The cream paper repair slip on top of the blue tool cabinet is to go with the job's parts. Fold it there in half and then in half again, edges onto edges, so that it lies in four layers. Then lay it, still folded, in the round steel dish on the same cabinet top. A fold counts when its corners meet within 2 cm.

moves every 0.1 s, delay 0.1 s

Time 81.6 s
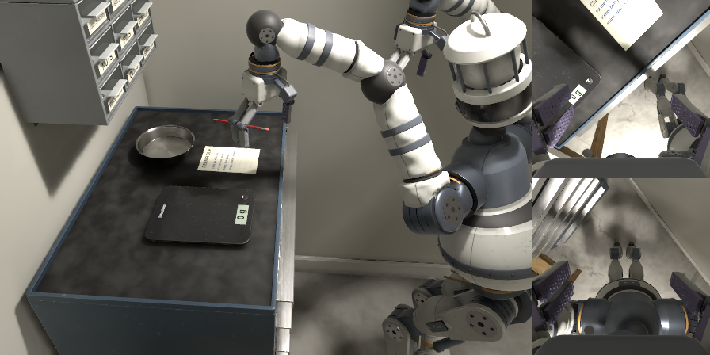C539 R585621493500600500575500566120e639596515 L499630452500600500575500566120e560601455

hold
L496505505500505500500
L489513512500511500500
L481523520500519500500
L476529526500525500500
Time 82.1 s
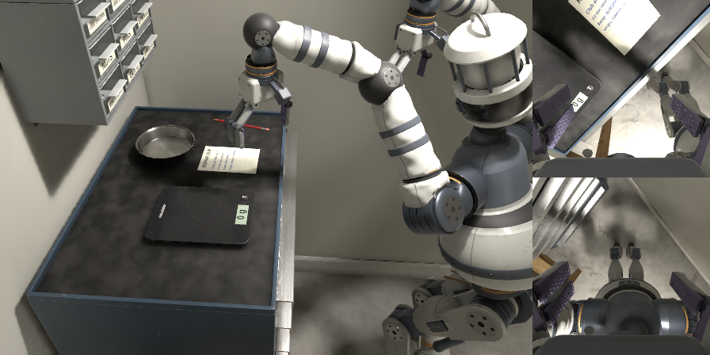C539 R585621493500600500575500566120e639596515 L495634456500600500584500555120e557603456

L474532529500528500500
L473533531501529500500
L472534531501529501500
L472534531501529501500
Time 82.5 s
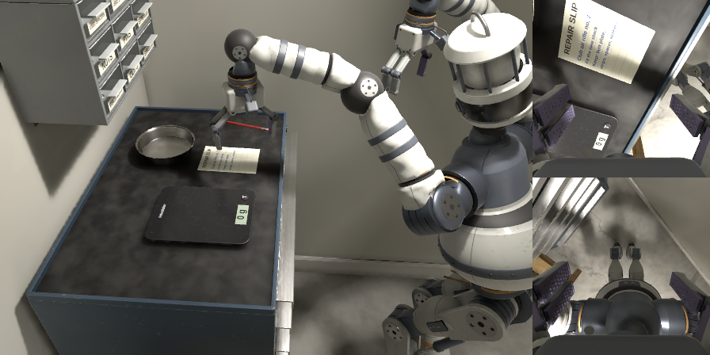C539 R585621493500600500575500566120e639596515 L486645466501600500597499524120e550608457

L475529527501525501500
L481522520501519501500
L488513512501512501500
L495506505
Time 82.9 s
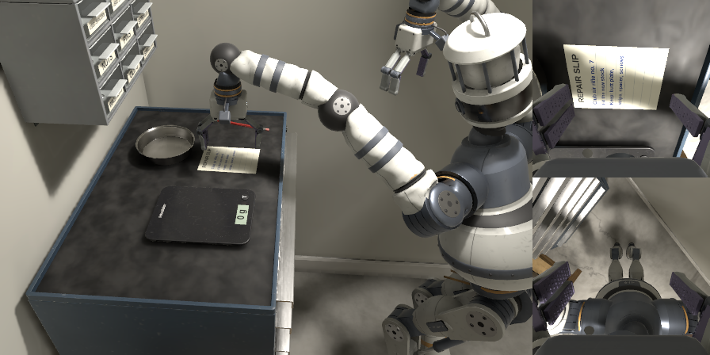C539 R585621493500600500575500566120e639596515 L477656476500600499600500491120e538619455

hold
hold
hold
hold
L499506501
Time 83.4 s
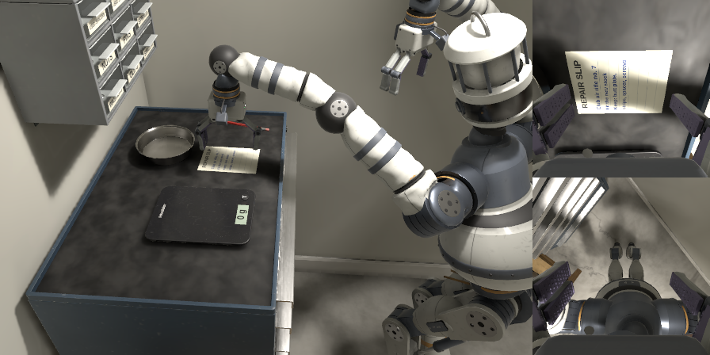C539 R585621493500600500575500566120e639596515 L477657476500600500600500490120e538619455

L499513501
L498521500e506504512
L498523500
L499520500
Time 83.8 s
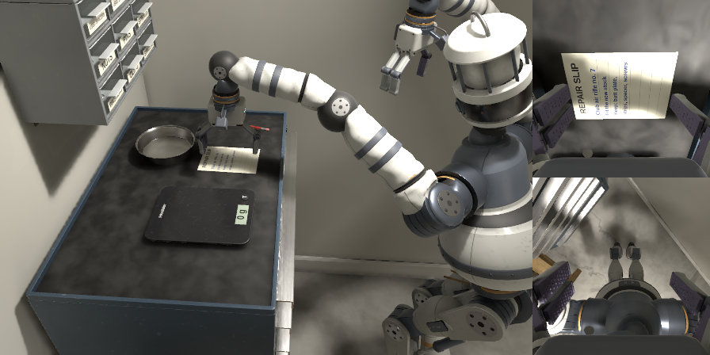C539 R585621493500600500575500566120e639596515 L476662476500600500600500490120e540620459

L500515501
L500508500
hold
hold
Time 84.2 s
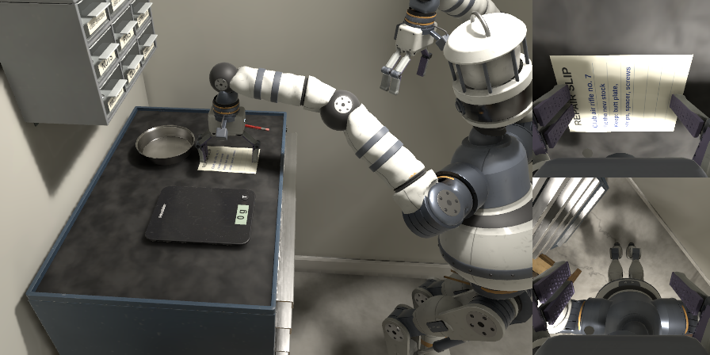C539 R585621493500600500575500566120e639596515 L476667476500600500600500490120e541621460

L499502500500500500490
L499502500500500500490
L499502500500500500490
hold
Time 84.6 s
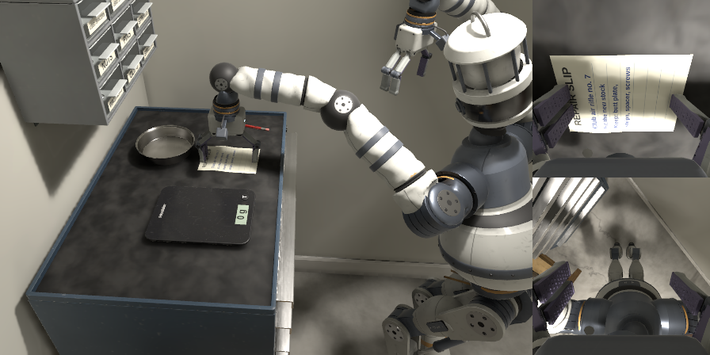C539 R585621493500600500575500566120e639596515 L476667476500600500600500490120e541621460

hold
L499505500
L499506500500500499490
L499504500500500499490
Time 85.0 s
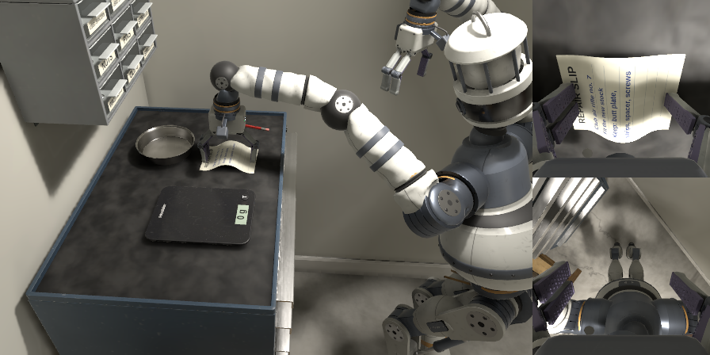C539 R585621493500600500575500566120e639596515 L476666476499600500600501490109e541620460

L499505500500500499490
L499504500
L499502500500500499490
L501501500500500499490
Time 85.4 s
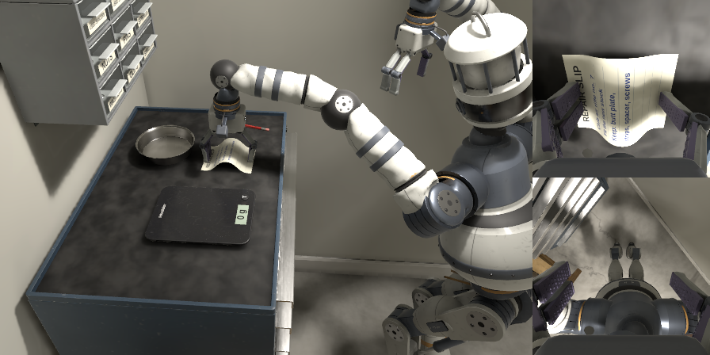C539 R585621493500600500575500566120e639596515 L476665476499600500599501490095e541620460

L504501500500500498490
L506499500500500499490
L506498499500500499490
L506496499500500499490
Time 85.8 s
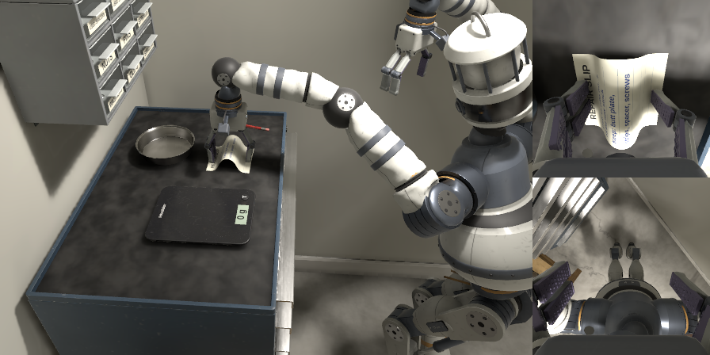C539 R585621493500600500575500566120e639596515 L478663476499600500599501490076e543618460

L506495499500500499490
L507494500500500499490
L507494499499500499490
L507494499499500499490
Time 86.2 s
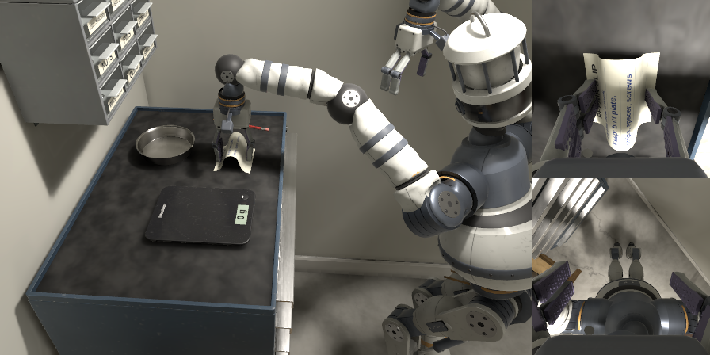C539 R585621493500600500575500566120e639596515 L480662476500600501599500490061e544617461

L506495499500500500490
L506496500500500500490
L505498500500500500490
L503499500500500500490
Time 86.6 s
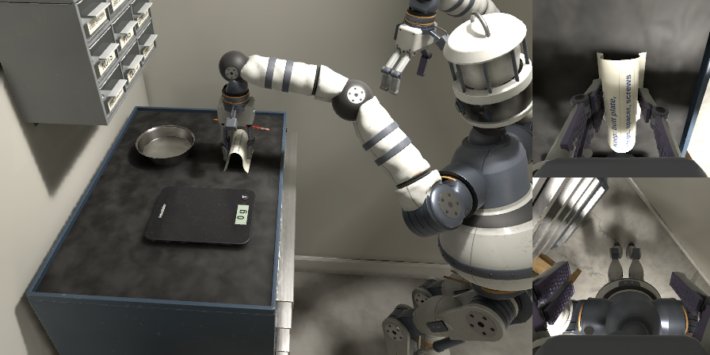C539 R585621493500600500575500566120e639596515 L483659476500600500599500490035e547615462

L501500500500500500490
L501500500500500500490
L500500500500500500490
L500500500500500500490
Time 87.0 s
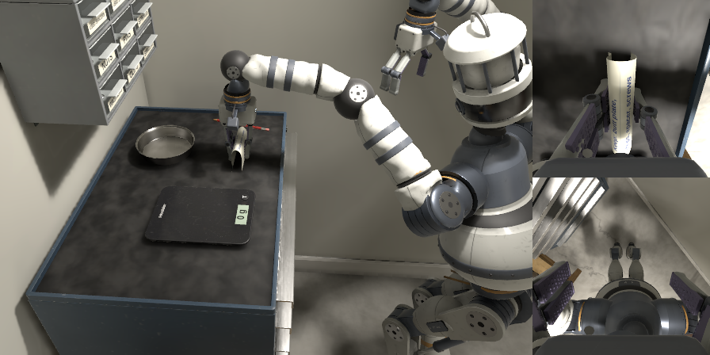C539 R585621493500600500575500566120e639596515 L483659476500600500599500490015e548614462

L500500500500500500493
L500501500500500500493
L500500500500500500495
hold
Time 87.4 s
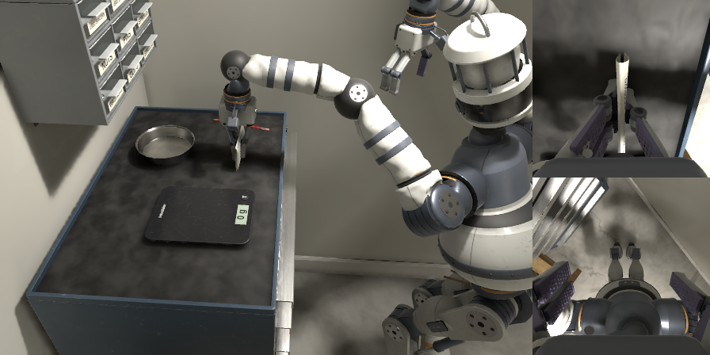C539 R585621493500600500575500566120e639596515 L483659476500600500599500490001e548614462

hold
hold
L500501500500500500540
L500501500500500500540
L500500500500500500540
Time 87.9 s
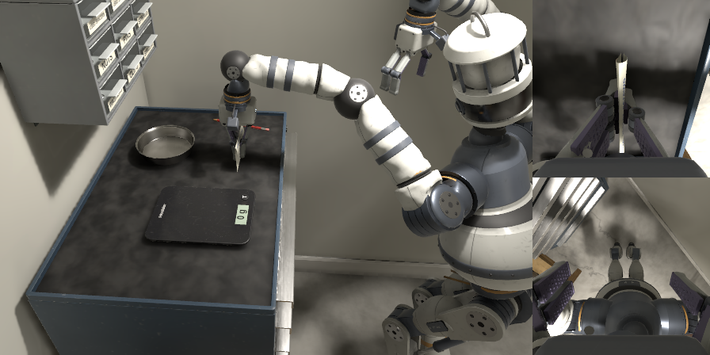C539 R585621493500600500575500566120e639596515 L483660476500600500599500490001e548614462

L500500500500500500540
L500500500500500500540
L500500500500500500539
hold
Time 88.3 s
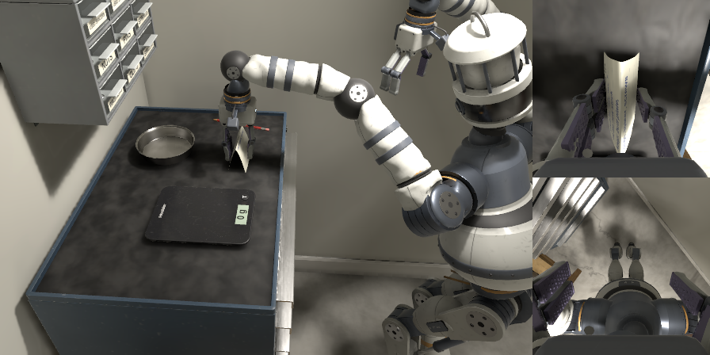C539 R585621493500600500575500566120e639596515 L483659476500600500599500490041e548614462

hold
hold
hold
hold
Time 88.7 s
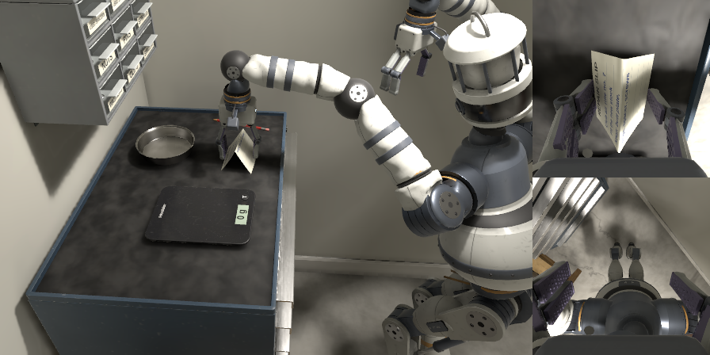C539 R585621493500600500575500566120e639596515 L483659476500600500599500490070e548614462

hold
L501494508500500500490
L501487517500500500480
L502483522
L502484520
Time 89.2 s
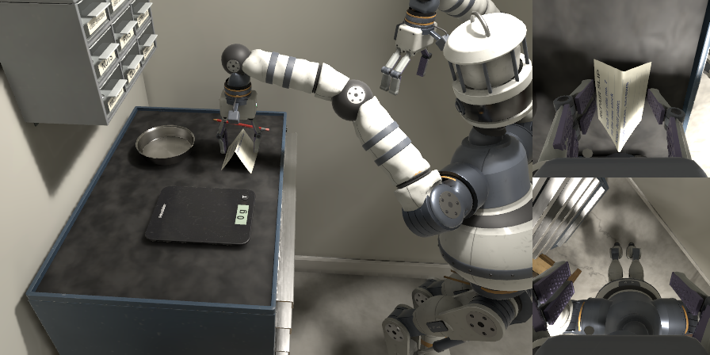C539 R585621493500600500575500566120e639596515 L483655481500600500599500490070e545616461

L501490513
L500496505
hold
L500500500500500499480
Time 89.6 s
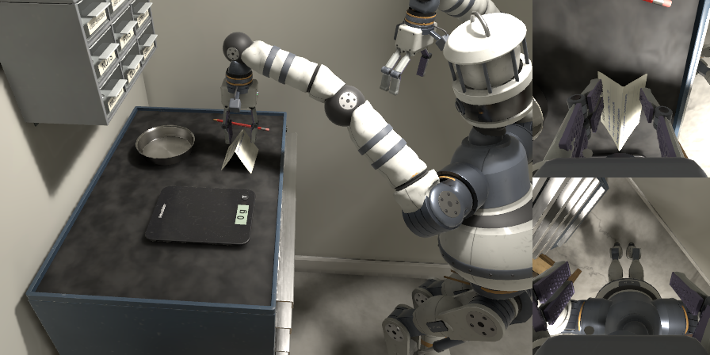C539 R585621493500600500575500566120e639596515 L484653484500600500599500490050e543617459

hold
hold
hold
L500500500500500500486
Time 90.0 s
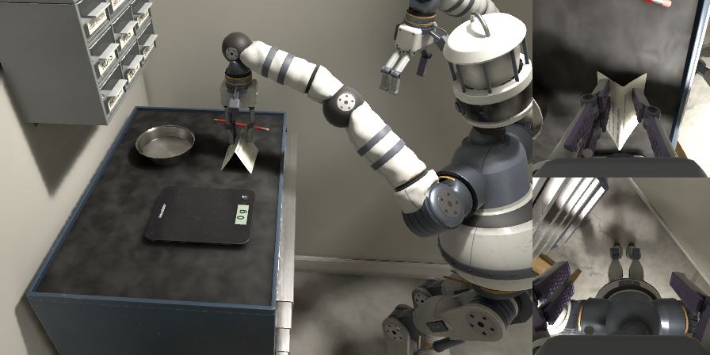C539 R585621493500600500575500566120e639596515 L484653484501600500599499490030e542618459

L500499500
L500498500500500500490
L500496500500500500495
L500495500500500500505
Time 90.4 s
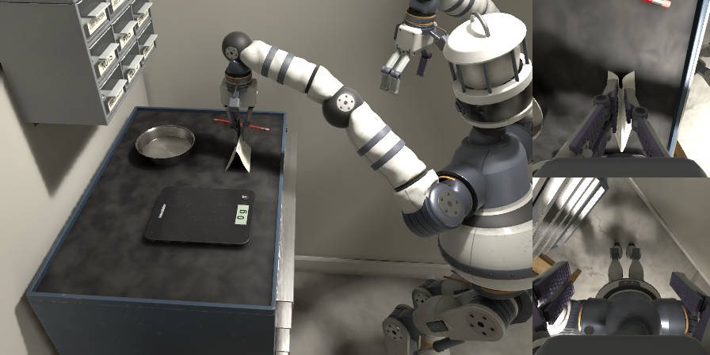C539 R585621493500600500575500566120e639596515 L484652484500600500599500490008e542618459

hold
hold
hold
L500500500500500500495
hold
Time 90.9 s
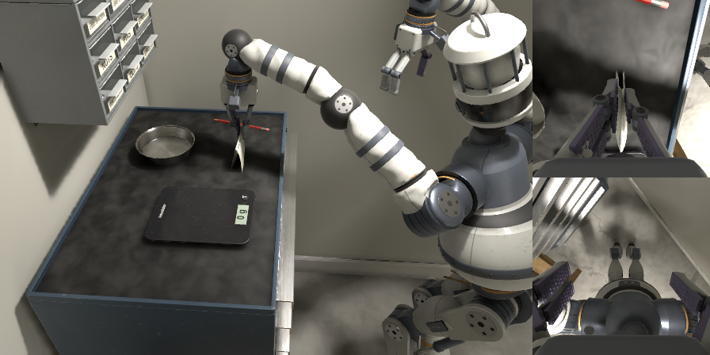C539 R585621493500600500575500566120e639596515 L484651484500600500599499490008e540618458

hold
L500500500500500500495
hold
hold
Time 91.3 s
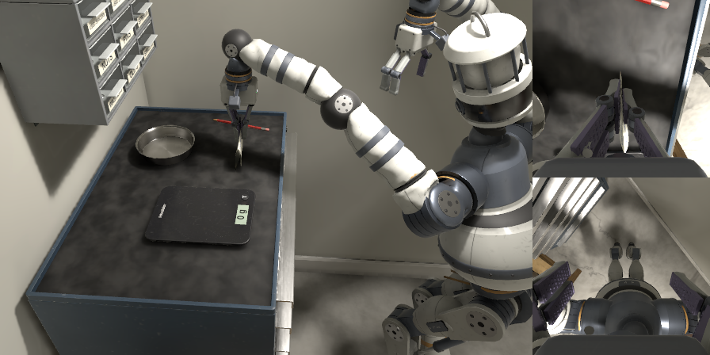C539 R585621493500600500575500566120e639596515 L484651484500600500599500490001e540618458

hold
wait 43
L500500500500500500538
hold
hold
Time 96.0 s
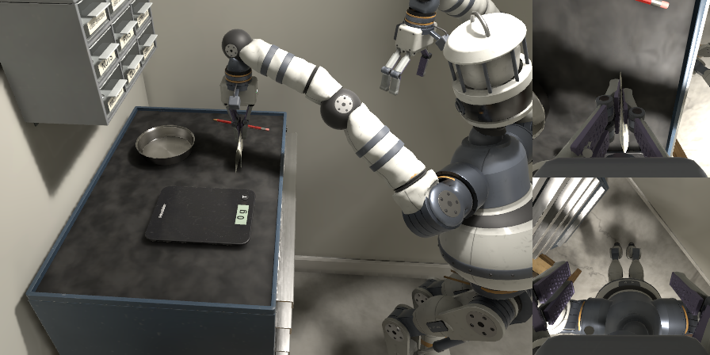C539 R585621493500600500575500566120e639596515 L484651484500600500599499490002e540618458

hold
hold
hold
hold
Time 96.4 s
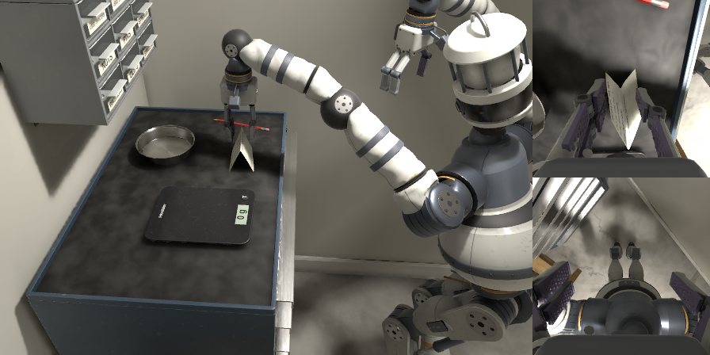C539 R585621493500600500575500566120e639596515 L484651484500600500599499490040e540618458

hold
L499500491
L497500474
L496500460e518483501
L496501455e514485498
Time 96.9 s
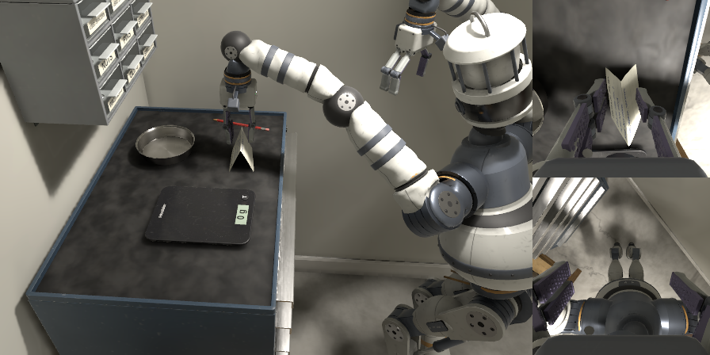C539 R585621493500600500575500566120e639596515 L483651478501600500599499490040e544614458

L497501463
L499501480
L500499494
hold
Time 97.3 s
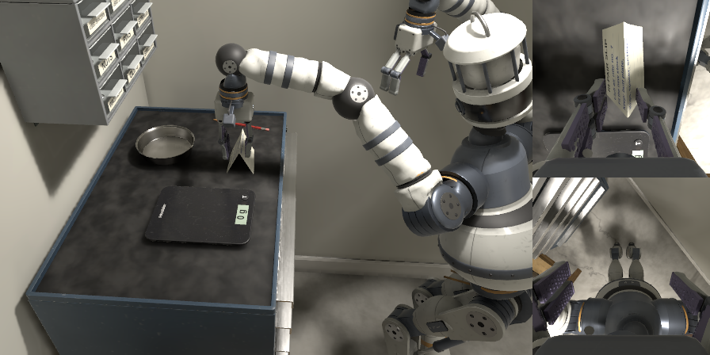C539 R585621493500600500575500566120e639596515 L482652466501600500599499490040e546611457

L500500500500500500484
hold
hold
hold
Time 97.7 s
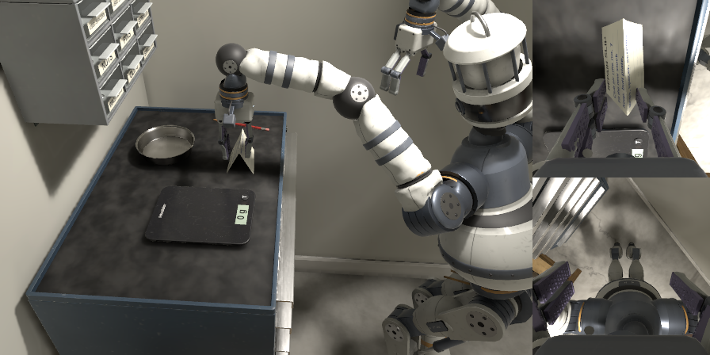C539 R585621493500600500575500566120e639596515 L482651466501600500599499490040e546611457

hold
hold
L500499500500500500490
L500499501500500501490
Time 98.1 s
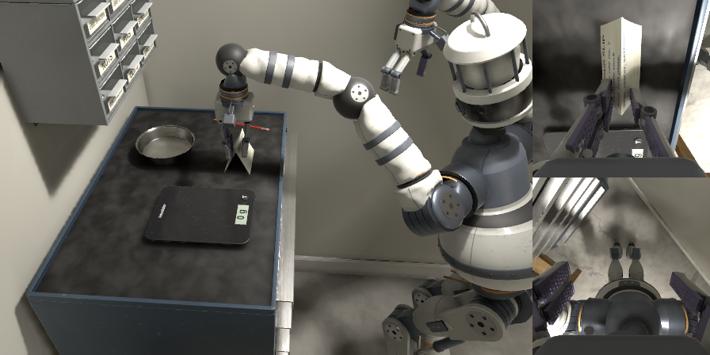C539 R585621493500600500575500566120e639596515 L482651466501600500599499490021e546611457

L499498500500500501497
hold
L500499500
L500500500500500500496
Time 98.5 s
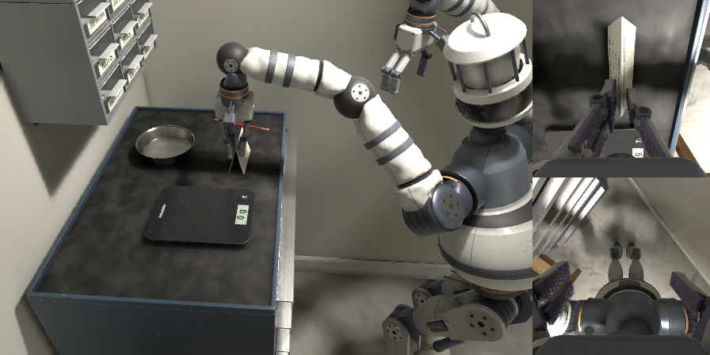C539 R585621493500600500575500566120e639596515 L482651466500600500599500490014e547611457

L500500501500500500509
L500500500
hold
hold
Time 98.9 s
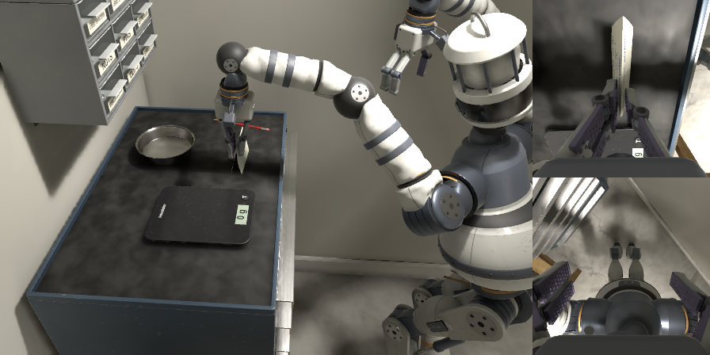C539 R585621493500600500575500566120e639596515 L482651466500600500600500490013e547611457

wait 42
L500500500500500500494
L500500500500500500494
L500500500500500500494
hold
L500500500500500500495
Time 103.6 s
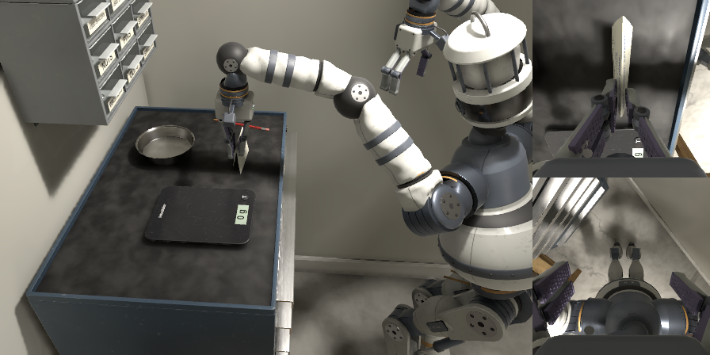C539 R585621493500600500575500566120e639596515 L482651466500600500599500490004e547611457

hold
hold
hold
hold
hold
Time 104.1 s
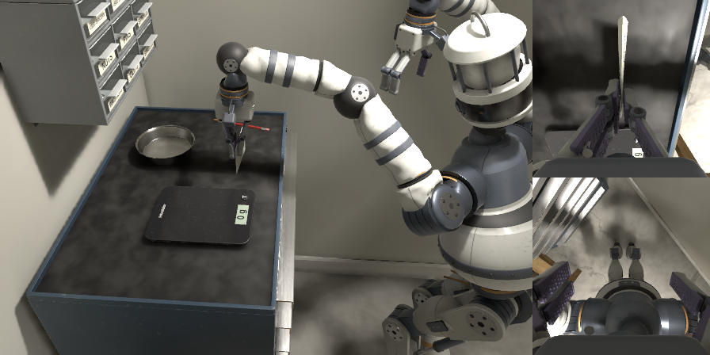C539 R585621493500600500575500566120e639596515 L482651466500600500599500490004e547611457

hold
L500500500500500500495
hold
hold
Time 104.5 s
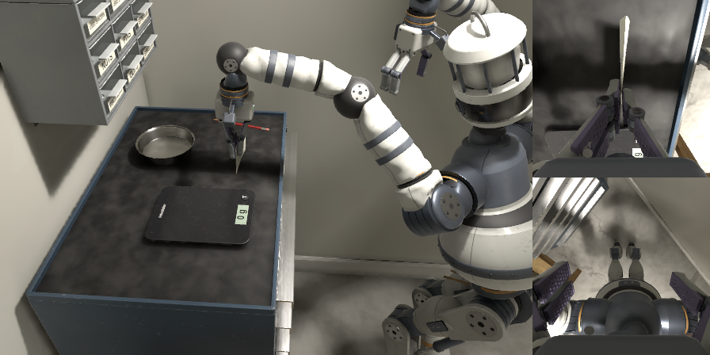C539 R585621493500600500575500566120e639596515 L482651466500600500599500490001e547611457

L500500500500500500533
hold
hold
hold
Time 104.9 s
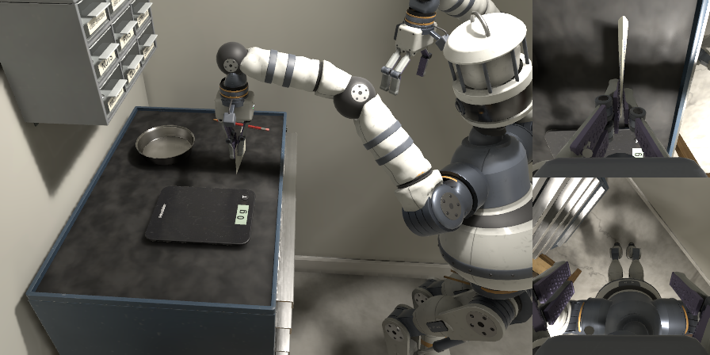C539 R585621493500600500575500566120e639596515 L482651466500600500599500490019e547611457

hold
hold
L501500509
L502499525
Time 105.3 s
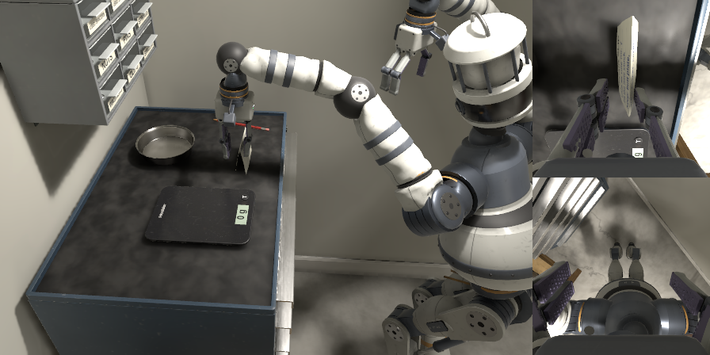C539 R585621493500600500575500566120e639596515 L482651467500600500600500490034e547611457

L503499530500500500486
L502500519
hold
hold
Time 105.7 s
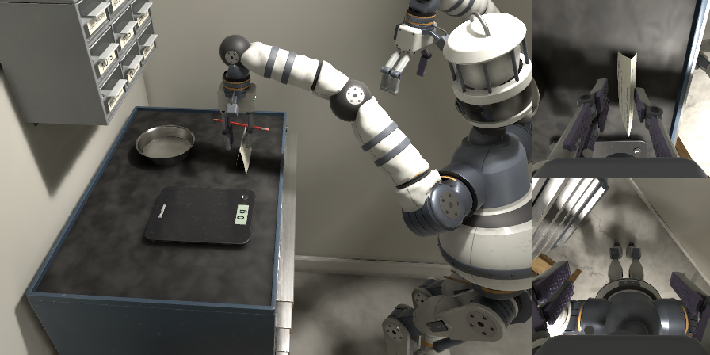C539 R585621493500600500575500566120e639596515 L483651475500600500600500490034e545613458

hold
hold
L500500500500500500495
L500499500
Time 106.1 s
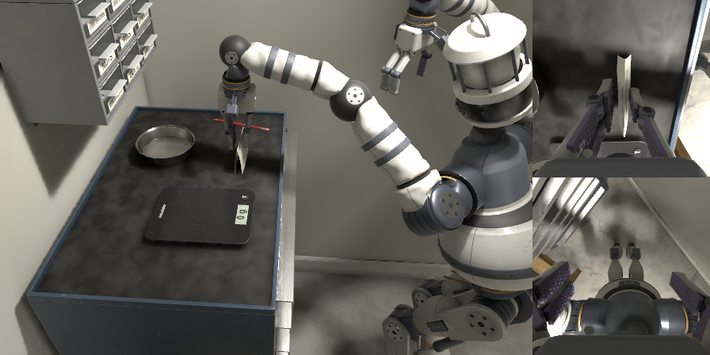C539 R585621493500600500575500566120e639596515 L483651475500600500600500490015e545613458

L500498500
L500496500500500500497
hold
L500498500
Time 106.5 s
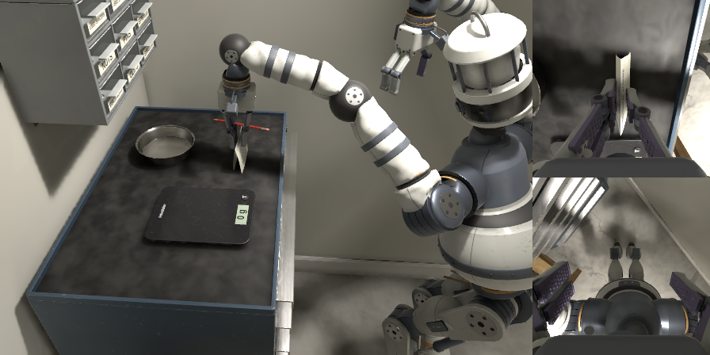C539 R585621493500600500575500566120e639596515 L483649475500600500600500490012e545613457

hold
L500500500500500500487
hold
hold
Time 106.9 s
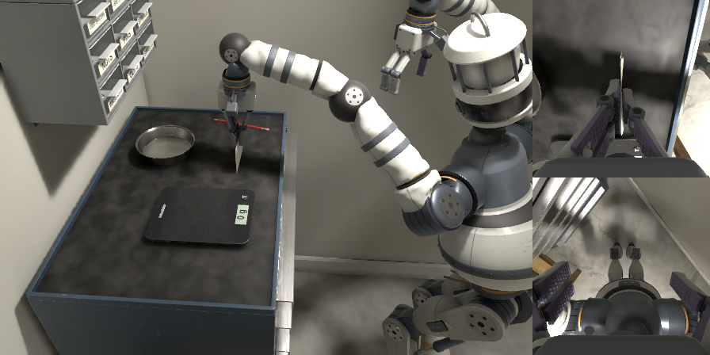C539 R585621493500600500575500566120e639596515 L483649475500600500600500490001e545613457

hold
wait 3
Le498495493
Le498490487
Le497489485
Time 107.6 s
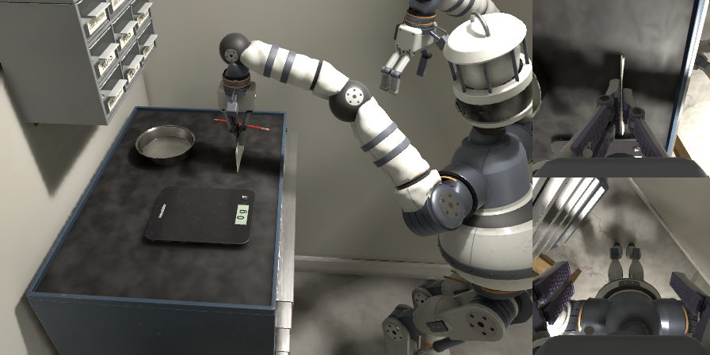C539 R585621493500600500575500566120e639596515 L483650475500600500600500490001e544612455

L500499500500500500500e496491484
L500500500e495493484
Le494494483
Le494495484
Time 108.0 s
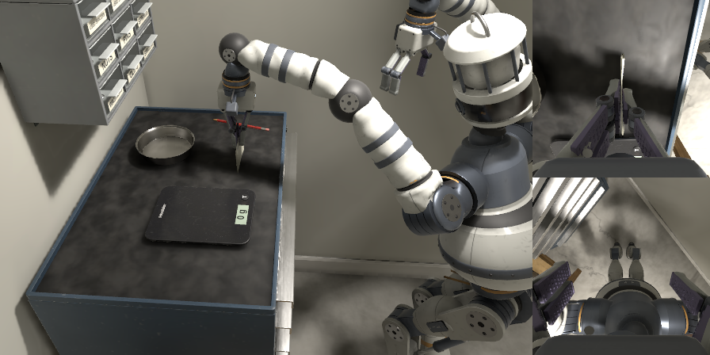C539 R585621493500600500575500566120e639596515 L483649475500600500600500490001e543609449

Le493497483
Le492499484
Le491500484
Le490502485
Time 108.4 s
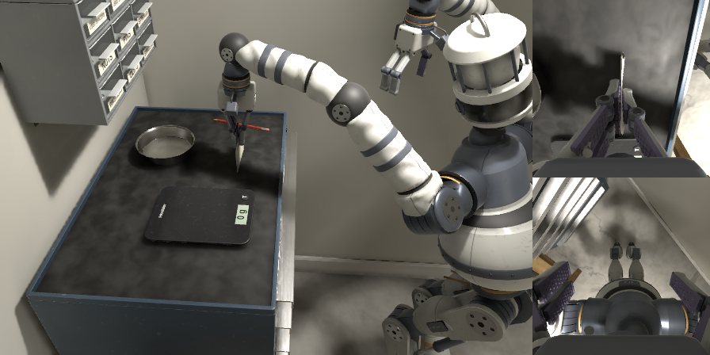C539 R585621493500600500575500566120e639596515 L483649475500600500600500490001e541608444

Le490503485
Le489505487
Le489506487
Le488508489
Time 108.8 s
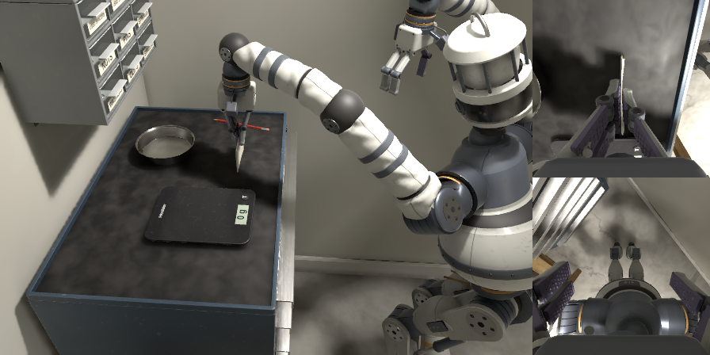C539 R585621493500600500575500566120e639596515 L483649475500600500600500490001e537609438

L501500500e490508489
L504496499500500506500e498495477
L508492499500500514500e500490460
L506490499502500519500e497496454
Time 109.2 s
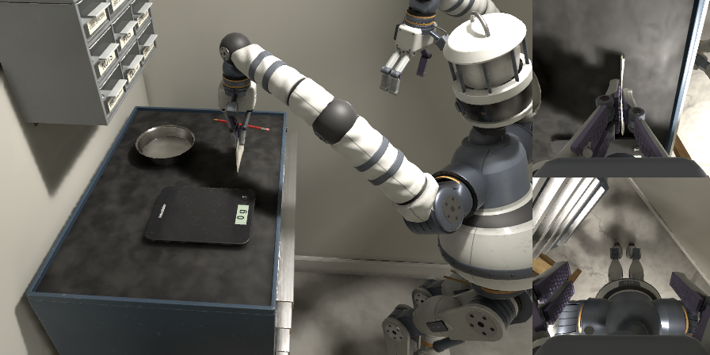C539 R584621493500600500575500566120e639596515 L483649475498600500600502490001e534611432

L499493500503500521500e491507460
L491499501503500520500e489513470
L489502502502501520500e490513475
L494508501502501520500e491515476
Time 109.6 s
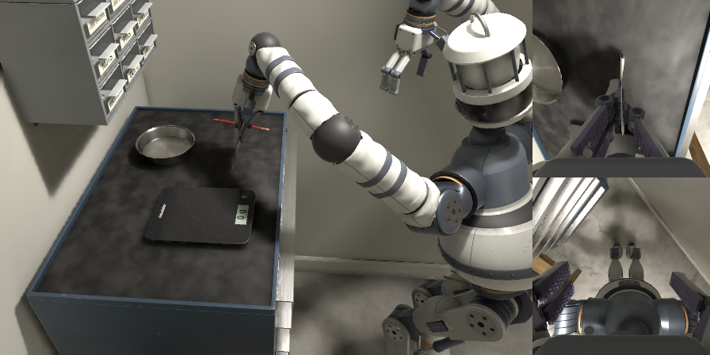C539 R585621493500600500575500566120e639596515 L483646475468595503594533491001e530613415

L501512500502500520500e492515476
L508515499501500514500e492516481
L512514499e492514489
L513516499500500500500e492515494
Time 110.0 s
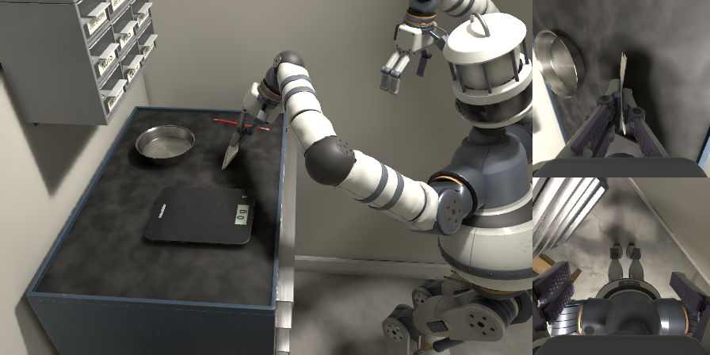C539 R585621493500600500575500566120e639596515 L484651475446584505584554492001e527618407

L511516499500500499540e493514496
L506511499500500499540e495510498
L503505499499500499540
L501500500500500499540
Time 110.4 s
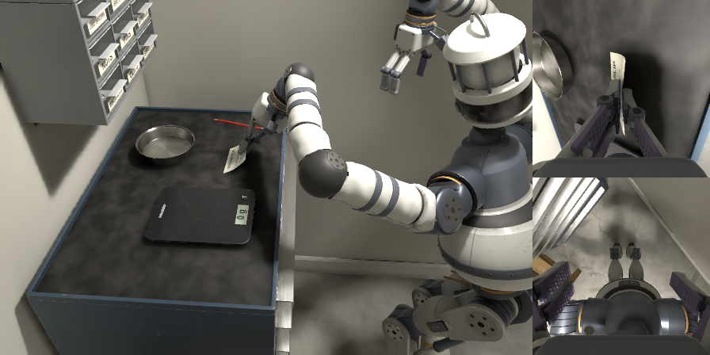C539 R585621493500600500575500566120e639596515 L487656474447584506584554492011e525622406

L500500500500500499529
hold
hold
hold
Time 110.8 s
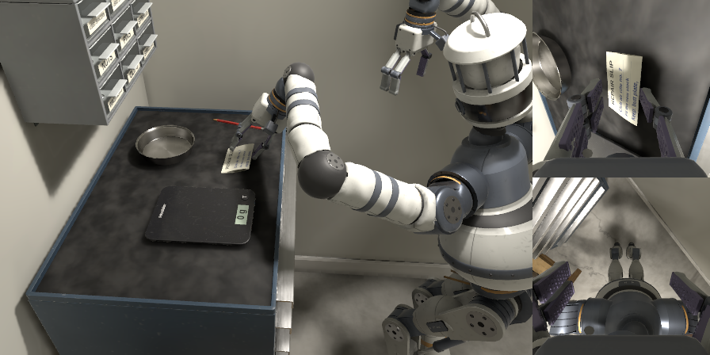C539 R585621493500600500575500566120e639596515 L487656474447585506585553492050e525622406

hold
hold
L509499499e499502500
L516497498500498500509e498503500
